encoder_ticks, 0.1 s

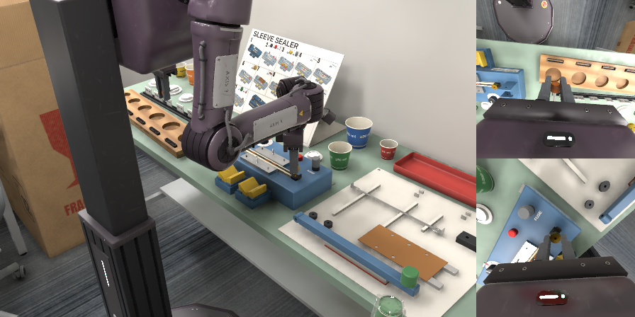R joints -16 2 -1 106 -64 -89 -64, 322 -159 97, 0 -1 -100, -77 -64 0, 21. L joints 53 84 -91 133 -62 -27 129, 248 295 190, 0 0 -100, 5 100 0, 17. Torso joints 947. Base. Camera -479 -870 779, 56 65 -52, 73 -68 -6
1860,2071,2035,3256,1317,1041,1324,21,2648,3004,1012,3558,1338,1735,3512,17,947,0,0,2048

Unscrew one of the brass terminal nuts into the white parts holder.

1857,2064,2048,3260,1325,1036,1331,0,2648,3004,1012,3558,1339,1735,3512,0,947,0,0,2048
